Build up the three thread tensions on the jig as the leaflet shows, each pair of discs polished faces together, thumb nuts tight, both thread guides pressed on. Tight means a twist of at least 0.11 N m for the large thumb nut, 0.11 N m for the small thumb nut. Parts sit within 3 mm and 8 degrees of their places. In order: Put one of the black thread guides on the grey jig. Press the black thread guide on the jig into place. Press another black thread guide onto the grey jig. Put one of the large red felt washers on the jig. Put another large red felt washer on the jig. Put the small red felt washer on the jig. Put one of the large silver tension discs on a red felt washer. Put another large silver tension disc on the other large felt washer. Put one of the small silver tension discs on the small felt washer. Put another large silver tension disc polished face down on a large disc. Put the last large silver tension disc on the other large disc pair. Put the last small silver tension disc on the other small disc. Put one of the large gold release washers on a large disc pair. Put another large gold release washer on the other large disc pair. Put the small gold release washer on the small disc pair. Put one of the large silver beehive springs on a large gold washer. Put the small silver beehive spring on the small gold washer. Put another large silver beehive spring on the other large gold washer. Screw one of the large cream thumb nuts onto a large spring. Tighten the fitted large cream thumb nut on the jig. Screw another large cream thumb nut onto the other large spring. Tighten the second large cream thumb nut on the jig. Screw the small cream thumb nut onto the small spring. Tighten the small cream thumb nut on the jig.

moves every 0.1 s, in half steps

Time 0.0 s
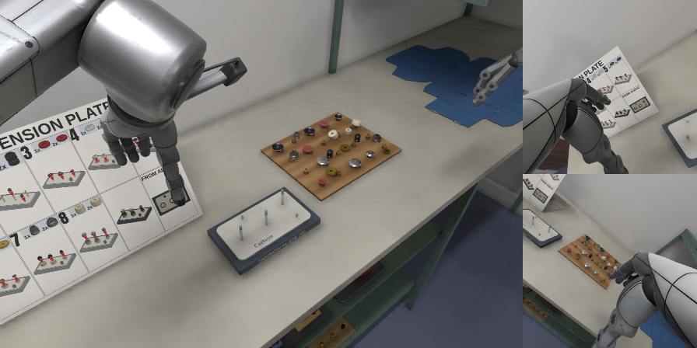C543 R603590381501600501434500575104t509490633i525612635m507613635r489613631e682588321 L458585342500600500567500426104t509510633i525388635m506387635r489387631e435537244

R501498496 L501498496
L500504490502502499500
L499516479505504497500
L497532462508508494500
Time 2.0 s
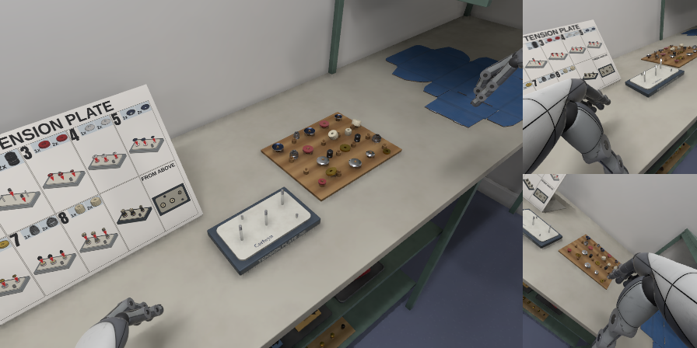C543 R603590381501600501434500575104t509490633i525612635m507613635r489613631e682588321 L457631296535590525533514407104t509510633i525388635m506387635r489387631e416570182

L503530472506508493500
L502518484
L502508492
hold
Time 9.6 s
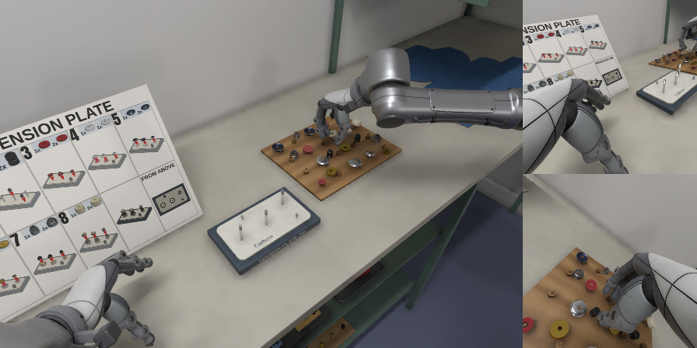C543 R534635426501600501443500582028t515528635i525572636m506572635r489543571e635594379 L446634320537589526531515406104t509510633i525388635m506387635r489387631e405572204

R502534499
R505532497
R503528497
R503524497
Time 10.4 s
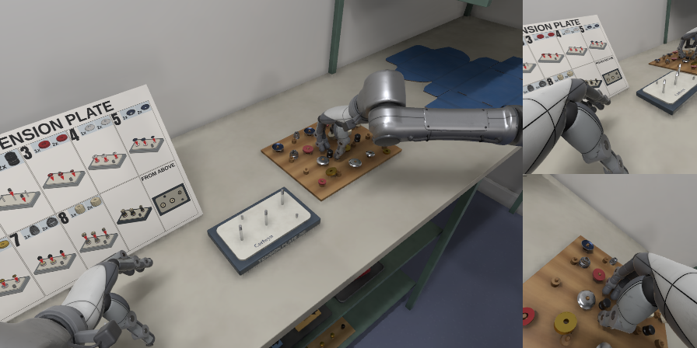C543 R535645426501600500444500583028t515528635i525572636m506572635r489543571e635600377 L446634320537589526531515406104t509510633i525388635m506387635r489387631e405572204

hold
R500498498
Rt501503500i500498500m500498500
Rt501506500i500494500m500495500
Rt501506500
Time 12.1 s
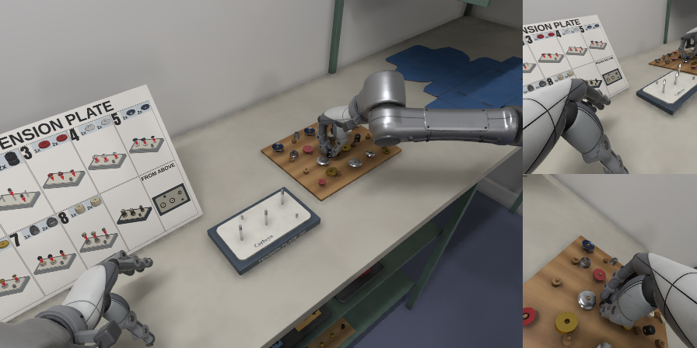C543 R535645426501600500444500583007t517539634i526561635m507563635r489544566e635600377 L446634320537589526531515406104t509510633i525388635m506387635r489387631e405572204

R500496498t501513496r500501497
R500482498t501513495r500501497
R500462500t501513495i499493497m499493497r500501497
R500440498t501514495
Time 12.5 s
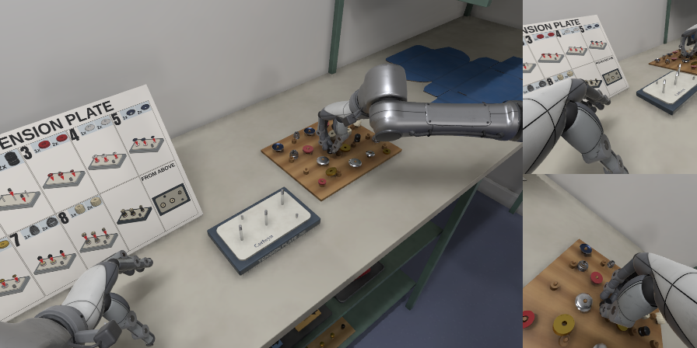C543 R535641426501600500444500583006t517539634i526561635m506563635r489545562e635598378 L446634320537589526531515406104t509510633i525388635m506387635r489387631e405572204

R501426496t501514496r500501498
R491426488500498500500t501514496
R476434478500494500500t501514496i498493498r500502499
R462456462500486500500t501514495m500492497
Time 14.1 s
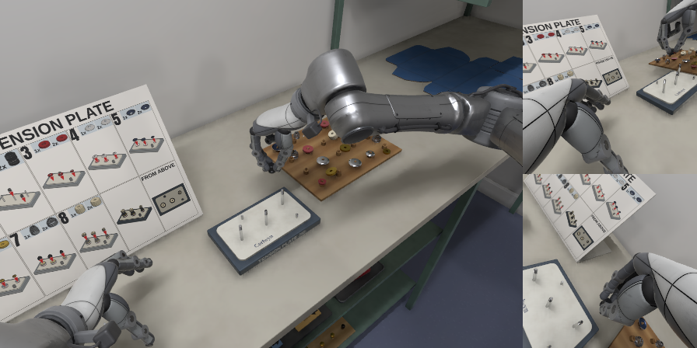C543 R496623386500600501410500543006t517540634i526560636m506563635r489547560e605600389 L445634320537589526531515406104t509510633i525388635m506387635r489387631e405572204

R447498438500476500500t500515495
R448498440500476500500t500515495e441504505
R450500443500476502500t500516495
R456516451500480502500t500516494
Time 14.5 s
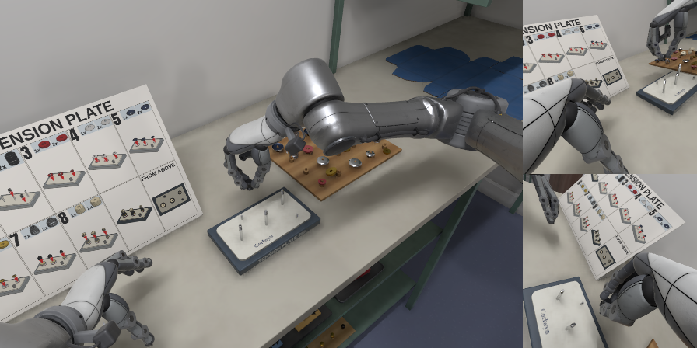C543 R485623374500600502404500527006t517540634i526560636m506563635r489547560e592601390 L445634320537589526531515406104t509510633i525388635m506387635r489387631e405572204

R466534463498488500500t500516494
R480548481500494500500t500516494
R492554492500498502500t500515495
R500544498t500515495
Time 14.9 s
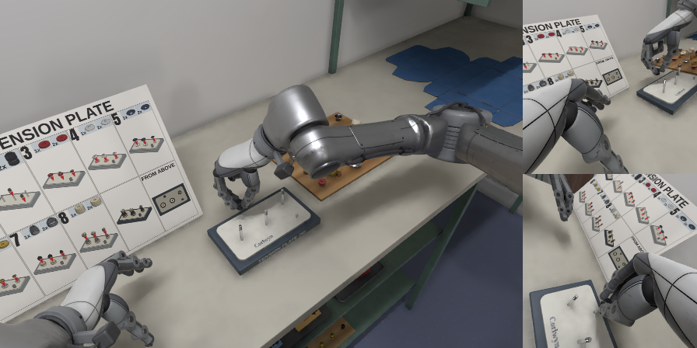C543 R481633371500600501403500523006t517540634i526560636m506563635r489547560e588607388 L445634320538589526531515406104t509510633i525388635m506387635r489387631e405572204

R504530499t500515495
R502514499t500516495
Rt500516495
Rt500516494
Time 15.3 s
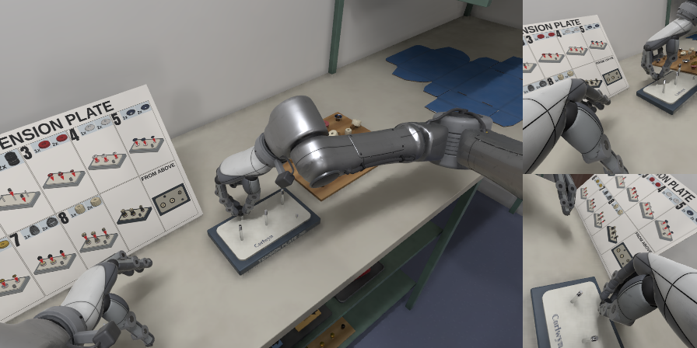C543 R481636370500600501403500523006t517540634i526560636m506563635r489547560e589610387 L445634320537589526531515406104t509510633i525388635m506387635r489387631e405572204

Rt500516494
Rt500516494
Rt500515495
R502498500t500515495
Rt500515495
R504498501t500515494
Rt499516494
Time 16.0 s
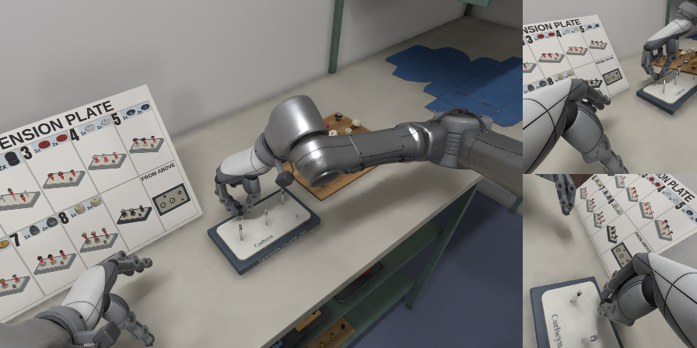C543 R481636371500600501403500523006t517540634i526560636m506563635r489547560e589610387 L445634320538589526531515406104t509510633i525388635m506387635r489387631e405572204

Rt499515494m500493497
Rt499515495
Rt499515495
Rt499515495
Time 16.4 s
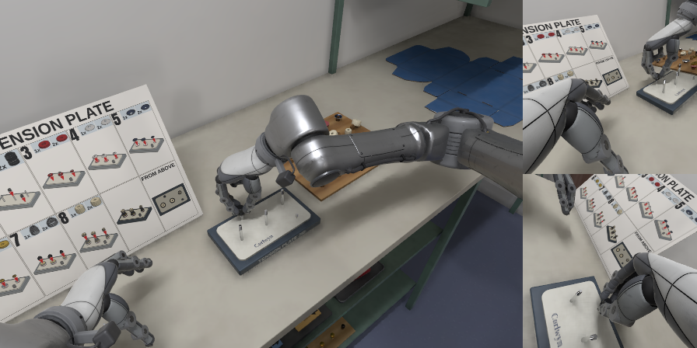C543 R481636371500600501403500523006t517540634i526560636m506563635r489547560e589610387 L445634320537589526531515406104t509510633i525388635m506387635r489387631e405572204

R502500499t499516495
R503504497t499516495
R503506497t499515495
R503504497t499515494
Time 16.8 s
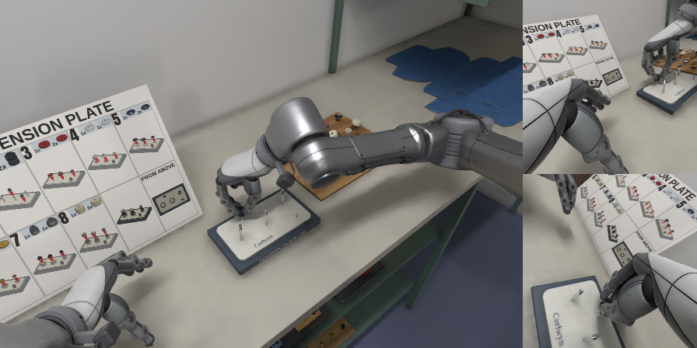C543 R481637370500600501403500523006t517540634i526560636m506563635r489547560e589610386 L445634320537589526531515406104t509510633i525388635m506387635r489387631e405572204

R504504499t499515494
R504504499t499515494
R502504500t499515495
R500504498t499515495
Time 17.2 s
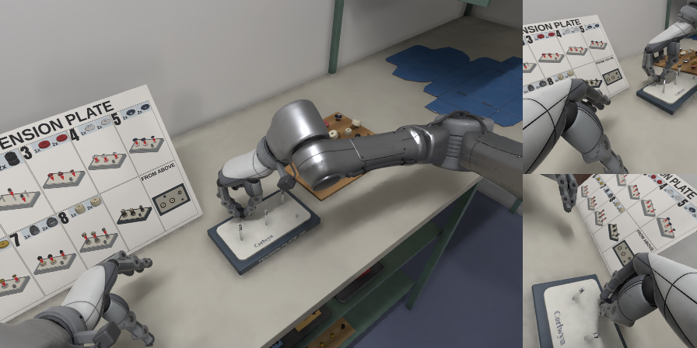C543 R481638370500600501403500523006t517540634i526560636m506563635r489547560e590611386 L445634320537589526531515406104t509510633i525388635m506387635r489387631e405572204

R500504498t499515495
Rt499515495
R502502499t499515495
Rt499515495
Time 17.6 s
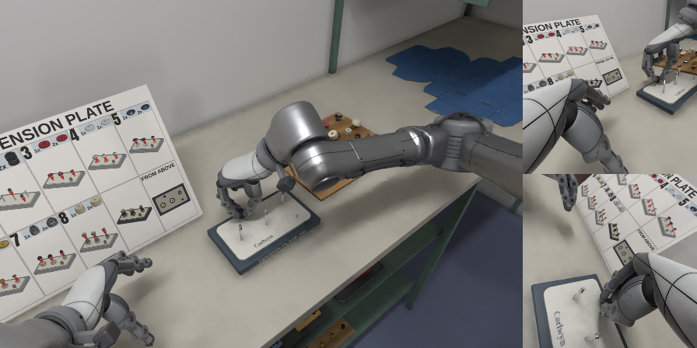C543 R481639370500600501403500523006t517540634i526560635m506563635r489547560e590611386 L445634320537589526531515406104t509510633i525388635m506387635r489387631e405572204

Rt499515495
Rt499515495
Rt499515495
Rt498515495
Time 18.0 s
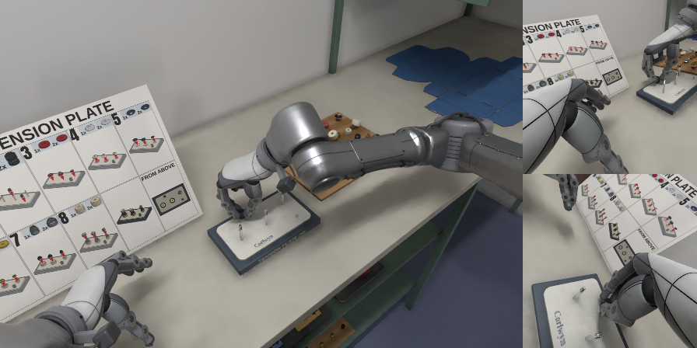C543 R481639370500600501403500523006t517540634i526560636m506563635r489547560e590612386 L445634320538589526531515406104t509510633i525388635m506387635r489387631e405572204

Rt499519493i498490496m500491496
Rt501531485i496483492m499485492r500499501
R500500500t502537480i495480490m499482490
R502502500t502538480m499481490
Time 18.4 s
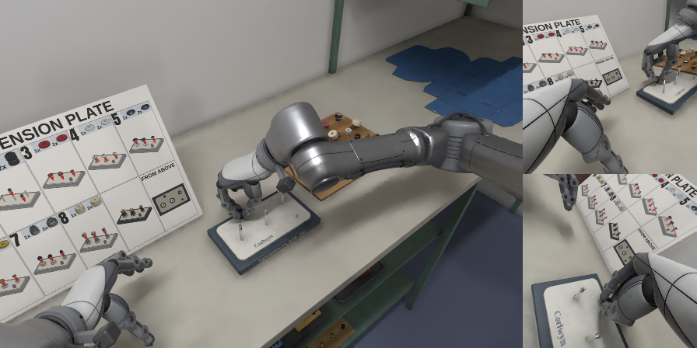C543 R481639370500600501403500523002t517542633i526559635m505563635r489546561e590612386 L445634320537589526531515406104t509510633i525388635m506387635r489387631e405572204

R502504500t502535482m500480490r500501499
R502504500t501530484i496488494m501477488
R500506500t500528486i497491496m499475486
R500508500t500528486m497475486
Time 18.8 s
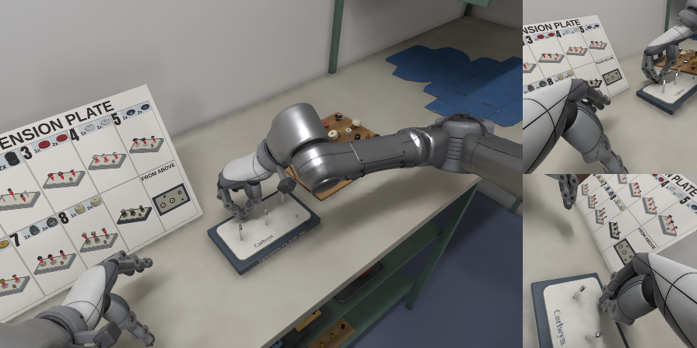C543 R481640371500600501403499523000t518546632i525549631m507566637r489547560e590612386 L446634320537589526531515406104t509510633i525388635m506387635r489387631e405572204

R500508498t500529486m499473485
R500510498t500529485i496492496
R500510498t500529485
Rt500529485
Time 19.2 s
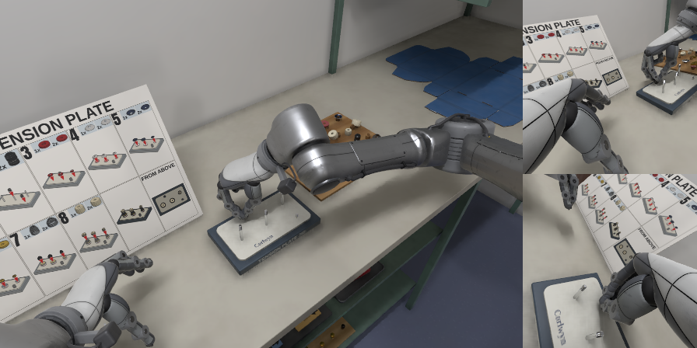C543 R481640371499600501403499523000t518546632i525550632m506566637r489547560e590612386 L446634320537589526531515406104t509510633i525388635m506387635r489387631e405572204

Rt499529485i497491495m499473485
Rt499529485i497490495m499472484
Rt499529485i496491495m499473484
Rt498525488i497498499m498477488
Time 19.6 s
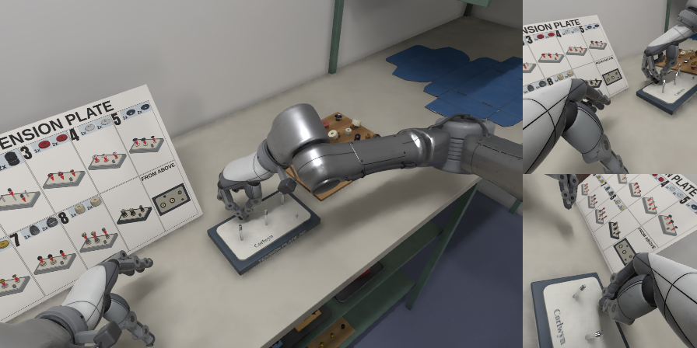C543 R481640371499600501403499523000t518546632i524546630m507566637r489547560e590612386 L446634320537589526531515406104t509510633i525388635m506387635r489387631e405572204

Rt497518492i499501500m499480490
R500506502t501517493i501503501m498482491
R500504500t501514495i501506503m494483493
R498502500t501510497i501507504m497485494
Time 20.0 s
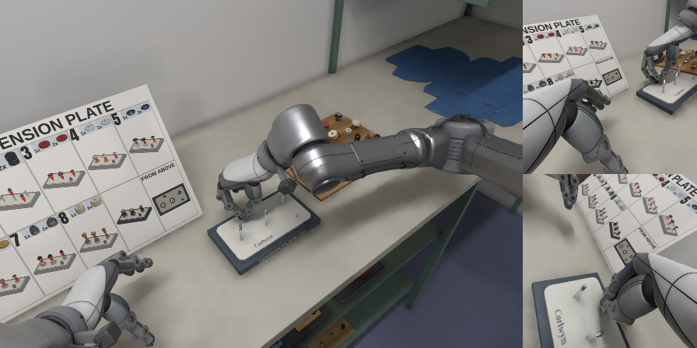C543 R481640371500600501403499523000t518545633i523547630m507569637r489547560e590612386 L446634320537589526531515406104t509510633i525388635m506387635r489387631e405572204

R500500500t500507498i501507504m500487495
Rt500506498i502508503m500488495
R500498500t500506498i502509503
Rt500505499m500489496
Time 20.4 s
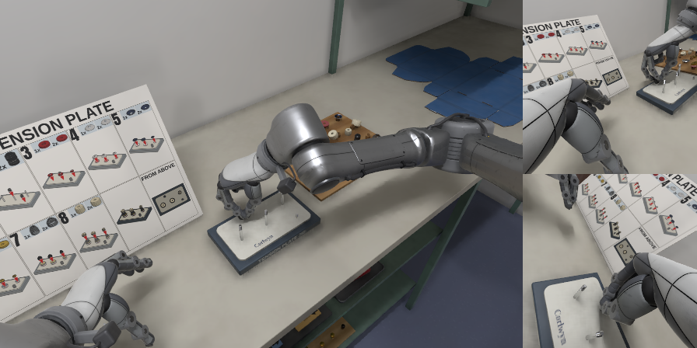C543 R481640371500600501403500523000t517543633i523547630m507569638r489547560e590612386 L445634320537589526531515406104t509510633i525388635m506387635r489387631e405572204

Rt500504499i502509504
Rt500503499r500499501
Rt500503499m500489496
Rt500503499r500499502
Rt500503499i502509504
Rt500503499
Rt500502499m500490496
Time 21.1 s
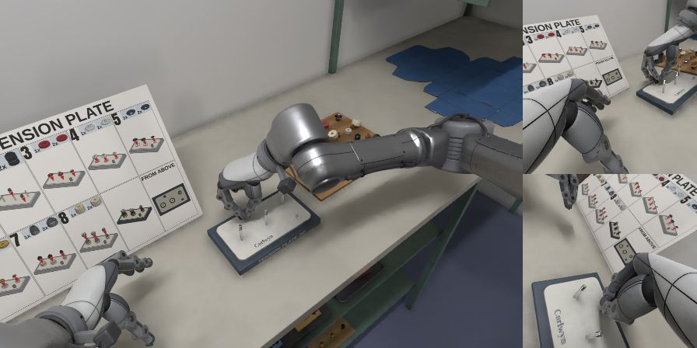C543 R481640371500600501403500523000t517543633i523547630m507569638r489546562e590612386 L446634320537589526531515406104t509510633i525388635m506387635r489387631e405572204

R497498495t499499500i502512505m500492497r500499503
R494498492t499494501i503517505m500496497r500499506
Rt498490501i502516504m500499497r500499506
Ri502519504r500499506
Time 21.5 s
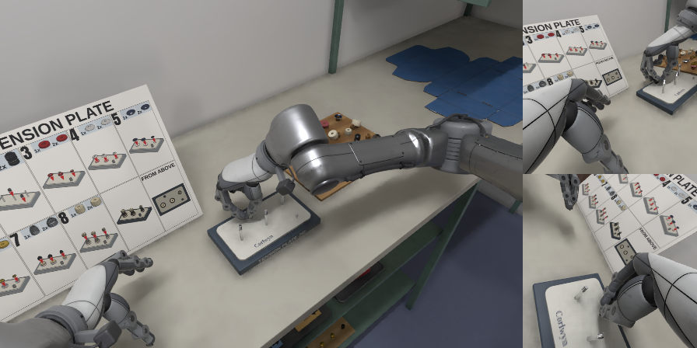C543 R481640370500600501403500523006t516537634i523548630m506571637r489545567e589612386 L446634320537589526531515406104t509510633i525388635m506387635r489387631e405572204

Ri503524506r500499504
Ri503528507m501496497
Ri503526506m501494497
Ri501510502
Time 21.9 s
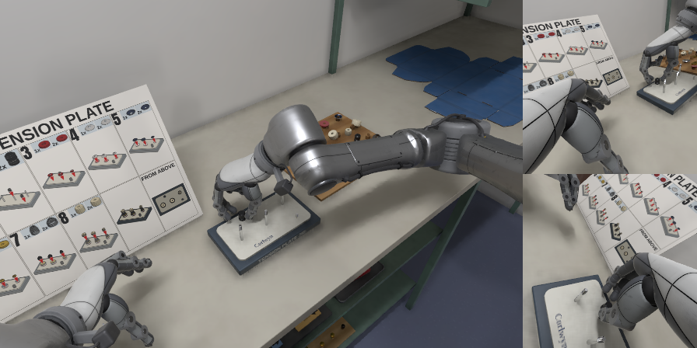C543 R480640370500600501403500523024t516533634i526579637m507568634r489544571e589612386 L445634320538589526531515406104t509510633i525388635m506387635r489387631e405572204

Ri500495500m500500501
Ri499490499
Ri499492499
hold
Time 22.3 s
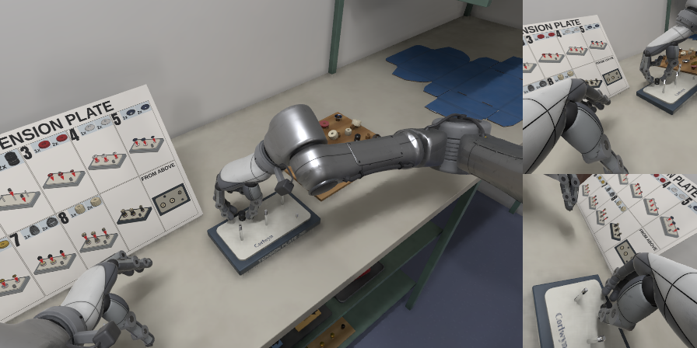C543 R480640370500600501403500523021t516532634i526570636m507569635r489544571e589612386 L445634320537589526531515406104t509510633i525388635m506387635r489387631e405572204

R502500500
R503502503i500499500
R507504506
R507504506
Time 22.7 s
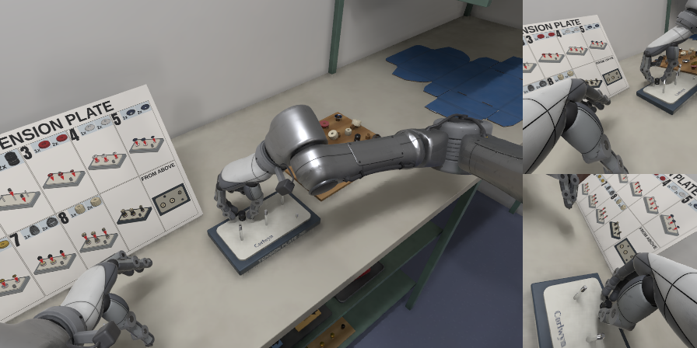C543 R481640371500600501403500523020t516532634i526569636m507569635r489544571e590612385 L445634320538589526531515406104t509510633i525388635m506387635r489387631e405572204

hold
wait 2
Rt501504500i500495500m500496500
Rt501505500i500494500m500495500
Rt501505500i500494500m500495500
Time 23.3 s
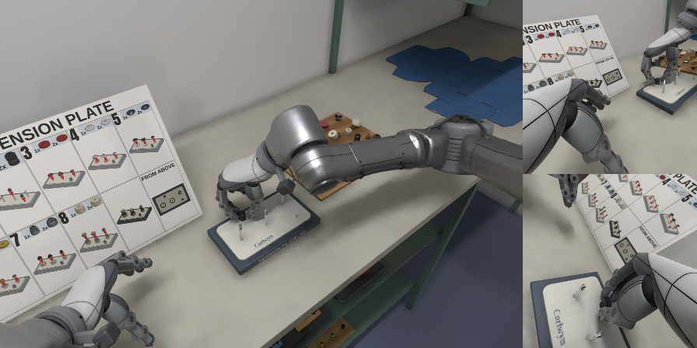C543 R481641371500600501403500523014t516535634i526565636m507566635r489544571e590613385 L445634320537589526531515406104t509510633i525388635m506387635r489387631e405572204

Rt501505500i500493500m500495500
Rt500500499i500494500m500499500
Rt500501499i500496499m500499499
Rt501508498i499497498m499496498r500500499
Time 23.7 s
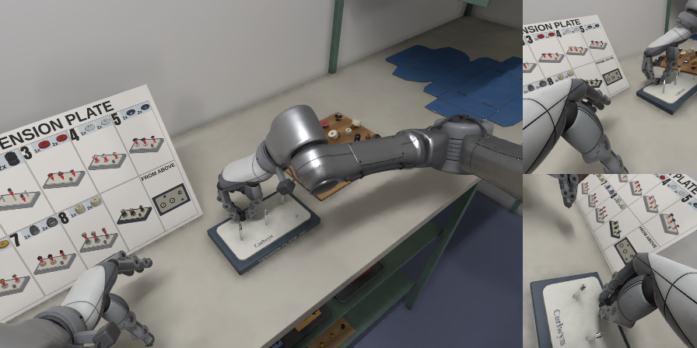C543 R481641371500600501403500523010t516536634i526560636m507564636r489544571e590613385 L445634320538589526531515406104t509510633i525388635m506387635r489387631e405572204

Rt501513496i499496497m499494497r500500497
R502498499t501513497
Rt501512497r500500497
Rt501511497i498495499m500494498r500500497
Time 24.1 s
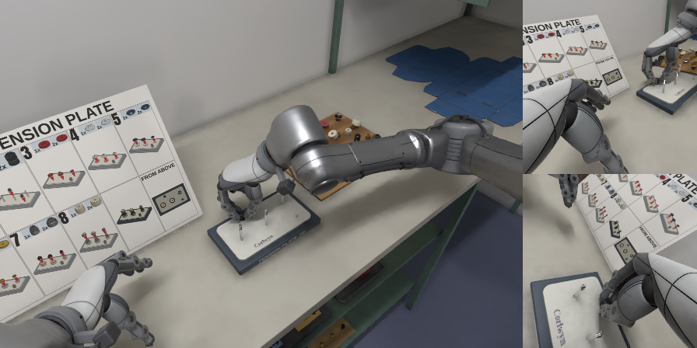C543 R481641371500600501403500523007t517539634i526560635m507563635r489544568e590613385 L445634320537589526531515406104t509510633i525388635m506387635r489387631e405572204

Rt501510497r500500497
Rt501511496r500500497
Rt501511496i499494498r500501497
Rt501511496m500493497r500501497
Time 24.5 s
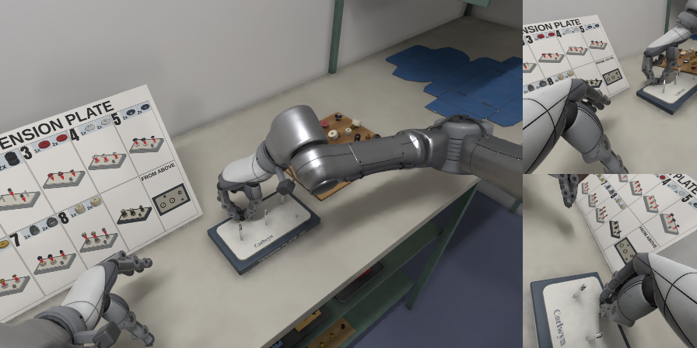C543 R481641371500600501403500523007t517539634i525560636m507563636r489544564e590613385 L445634320537589526531515406104t509510633i525388635m506387635r489387631e405572204

R502500499t500511497r500501497
R502502500t500511497
R502502500t500512497r500501498
R502504499t500512496
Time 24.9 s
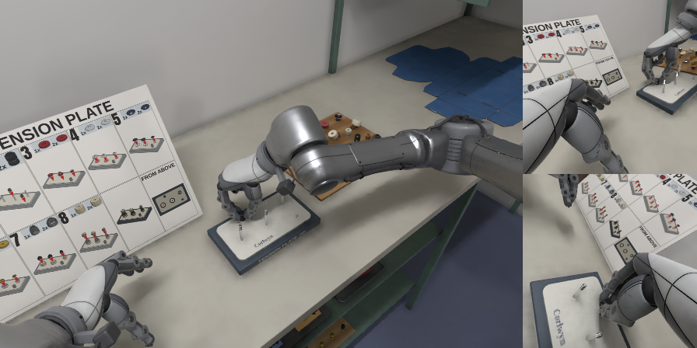C543 R481641371500600501403500523007t517538634i526560636m507563635r489545561e590613385 L445634320537589526531515406104t509510633i525388635m506387635r489387631e405572204

R502504499t501514495i498494497r500502499
R502506499t501515494i498493497m499492496
Rt501515495
R502504500t500515495
Rt500514495
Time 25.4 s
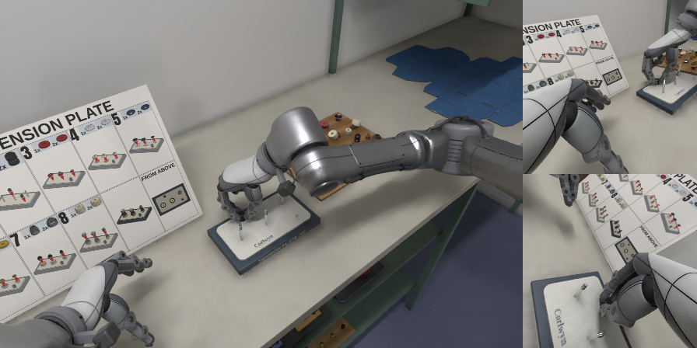C543 R481641371500600501403499523006t517539634i525560635m507562635r489547560e590613385 L445634320537589526531515406104t509510633i525388635m506387635r489387631e405572204

Rt500515495
Rt500515495m500493497
Rt500515495
Rt500515495
R500504500t499511497i499495499m500495498
R500502500t499508498i499496499m500496499
R500500500t499506498i500498499m500497499
R502498499t499505498m500498499r500499501
R502498499t499505499i500499500r500499502
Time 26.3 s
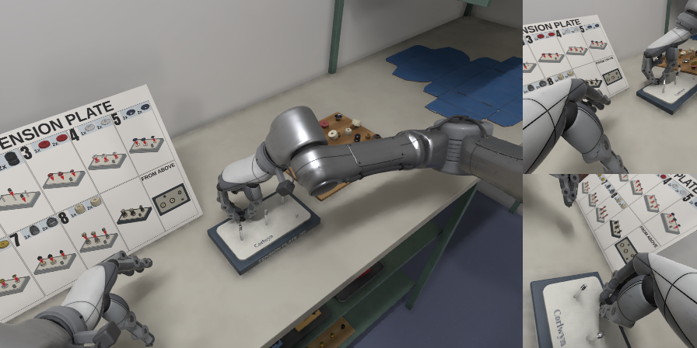C543 R481641371500600501403500523007t516538634i526560635m507563635r489547561e590613385 L445634320538589526531515406104t509510633i525388635m506387635r489387631e405572204

R502496499t498504499m500498499r500498503
R502494499t499503500i499499500r500499503
R502494499t499503499r500499503
Rt499503499m500498499r500499503
Rt499503499
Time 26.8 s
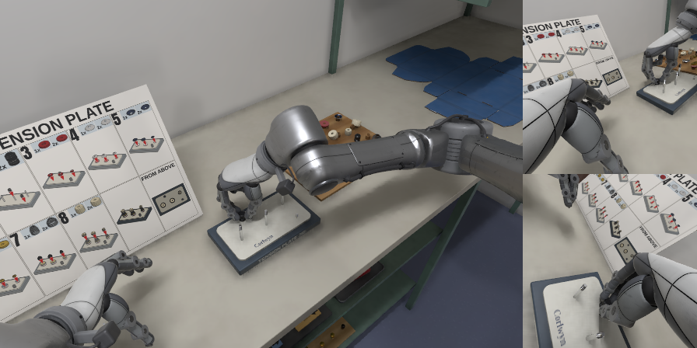C543 R481641371500600501403500523008t516537634i526561636m507563635r489545565e590613385 L445634320538589526531515406104t509510633i525388635m506387635r489387631e405572204

Rt499503499r500499502
Rt499503499
Rt499503499r500500501
Rt499503499r500500501
Rt499502499
Rt499502500
R502494499t499503500
Rt499503500
R502496499t499503499
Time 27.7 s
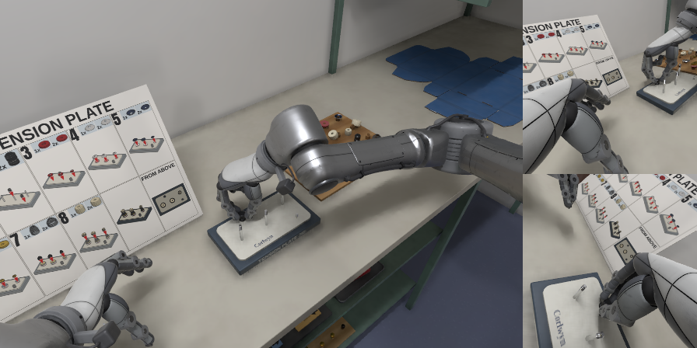C543 R481641371500600501403500523009t516537635i526561636m507564636r489544568e590612385 L445634320538589526531515406104t509510633i525388635m506387635r489387631e405572204

Rt499503499
Rt499503499m500498500
Rt499503499
R502496499t499503499
R502494499t499503499
Rt499502499
Rt499502499
R502496500t499502499i500499499m500497498
Rt499503499
Rt499503500
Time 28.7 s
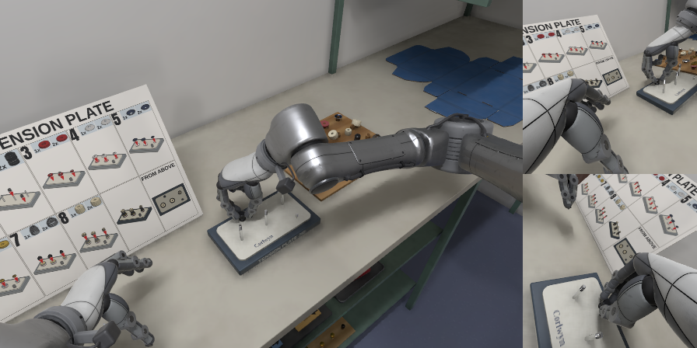C543 R481640371500600501403500523009t516537635i526561635m507563636r489544568e590612386 L445634320538589526531515406104t509510633i525388635m506387635r489387631e405572204

Rt499502500i500499500m500498499
Rt500501500m500499500
Rt500500499i499500500m500501500
Rt500499499i500501500
R502498499t500499500m500501500
Rt500498500i500502500m500501500
Rt499497500i500503500m500504500
Rt499494500i500508500m500507500r500500501
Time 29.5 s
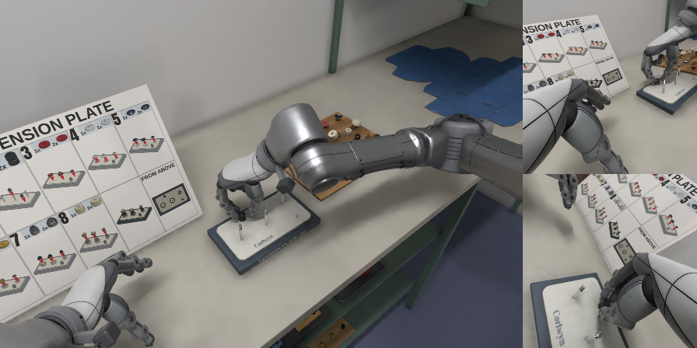C543 R481640371500600501403500523014t516535634i526564636m507566636r489544568e590612386 L445634320537589526531515406104t509510633i525388635m506387635r489387631e405572204

Rt499496500m500505500r500500502
Rr500500503
hold
hold
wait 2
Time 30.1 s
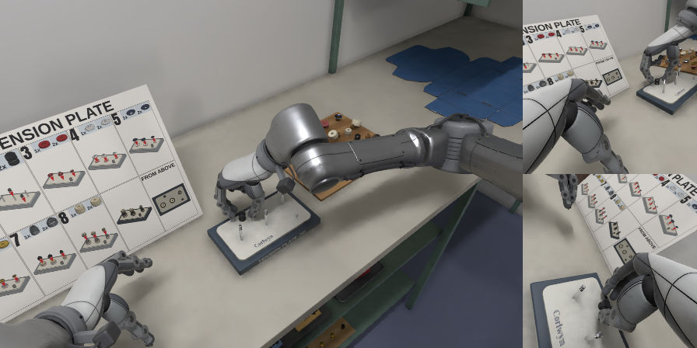C543 R481640371500600501403500523024t515531634i526571636m507571636r489544571e590612386 L445634320538589526531515406104t509510633i525388635m506387635r489387631e405572204

hold
hold
R502500499r500500501
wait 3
R500482498
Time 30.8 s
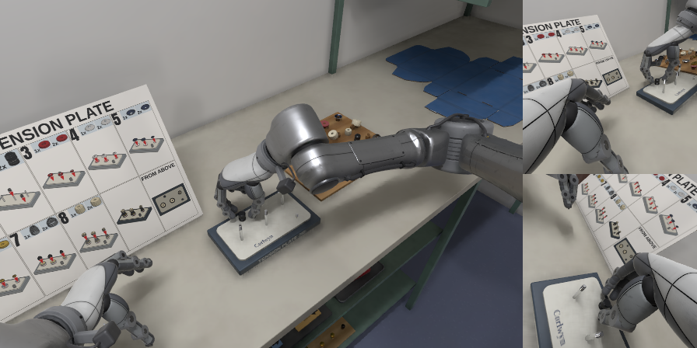C543 R481640371500600501403500523024t515530634i526571636m507571636r489544572e590612386 L445634320537589526531515406104t509510633i525388635m506387635r489387631e405572204

R500462498
R500440498
R503428503
R517428514500502500500
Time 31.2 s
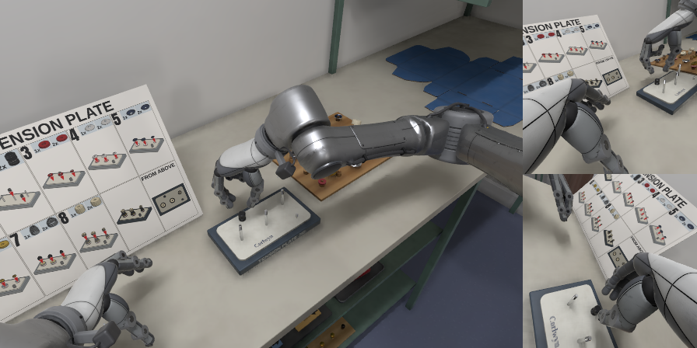C543 R481630371500600501403499523024t515530634i526571636m507571636r489544572e588606388 L445634320538589526531515406104t509510633i525388635m506387635r489387631e405572204

R533440526500506500500
R546464540500514500500
R554484550500518500500
R559496555500518500500
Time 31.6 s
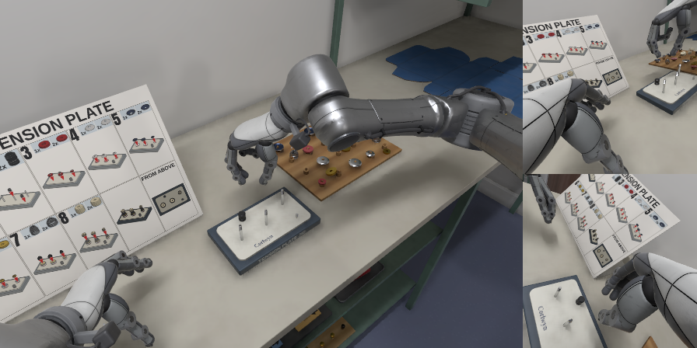C543 R489622379500600501405499531024t515530634i526571636m507571636r489544572e596600390 L445634320538589526531515406104t509510633i525388635m506387635r489387631e405572204

R562498558500518500500
R563498556500520498500
R561500554500520498500
R559498553500518500500
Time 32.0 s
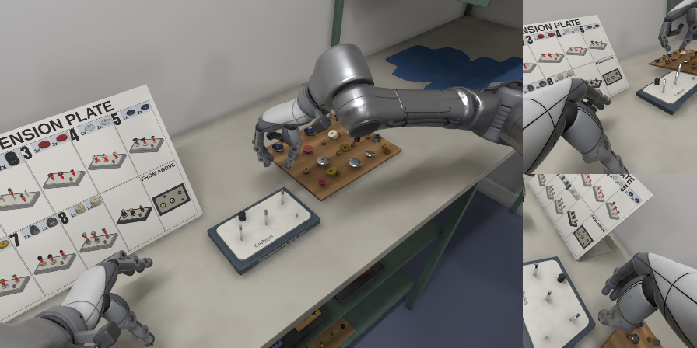C543 R502622390500600501410500544024t515530634i526571636m507571636r489544572e610597388 L446634320538589526531515406104t509510633i525388635m506387635r489387631e405572204

R559496553500518500500
R560498557500518500500
R562502558500518498500
R560500557500518498500
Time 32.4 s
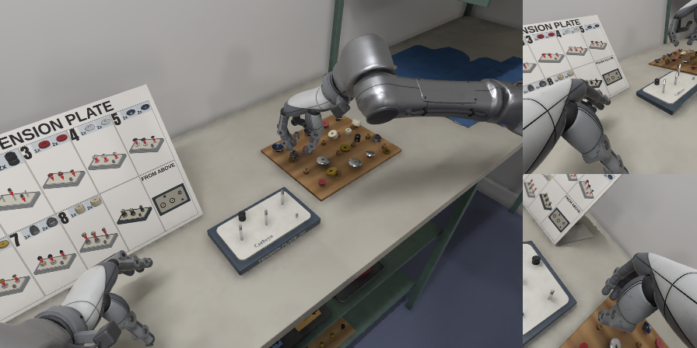C543 R514622402500600501417500555024t515530634i526571636m507571636r489544572e623593385 L446634320538589526531515406104t509510633i525388635m506387635r489387631e405572204

R559498555502518500500
R560498557502518500500
R562498558500518500500e545470484
R561496556500518500500
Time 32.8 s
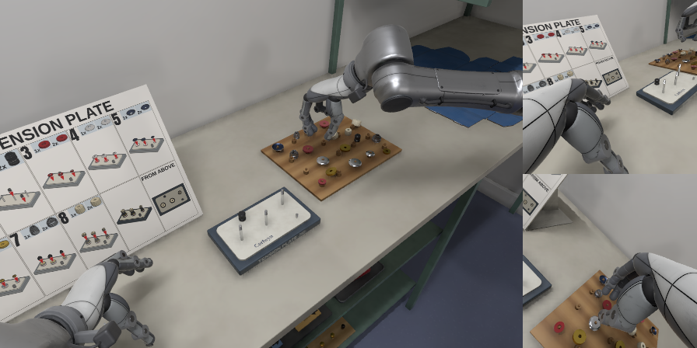C543 R527622415500600501424500565024t515530634i526571636m507571636r489544572e633587382 L446634320538589526531515406104t509510633i525388635m506387635r489387631e405572204

R561496554500520498500
R559494553502520499500
R560494551500518500500
R560494551500518500500
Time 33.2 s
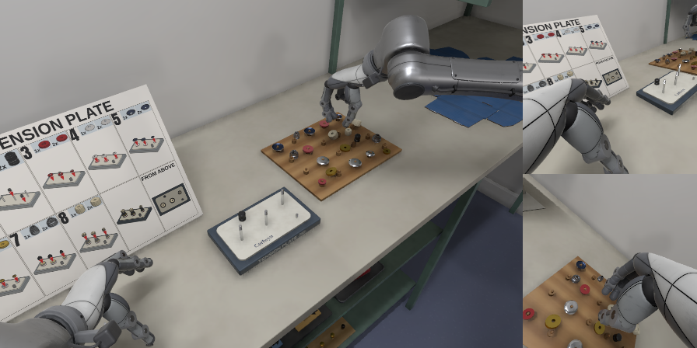C543 R539621426500600500434500575024t515530634i526571636m507571636r489544572e641582378 L446634320537589526531515406104t509510633i525388635m506387635r489387631e405572204

R561496554500518500500
R559500553502520499500
R556510550502522499500
R544532539
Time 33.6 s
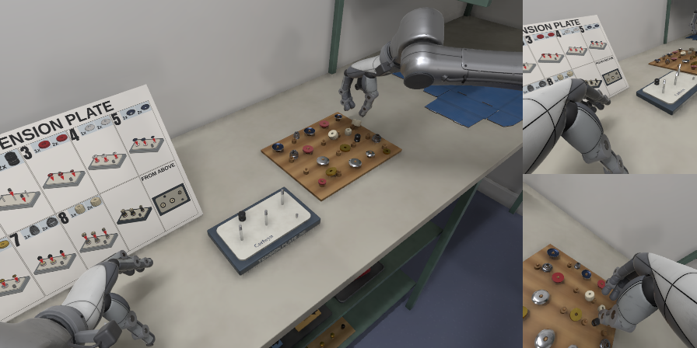C543 R551622438501600501445500584024t515530634i526571636m507571636r489544572e645578375 L446634320537589526531515406104t509510633i525388635m506387635r489387631e405572204

R530552528500506500500
R518564512500502500500
R507560504
R500548498
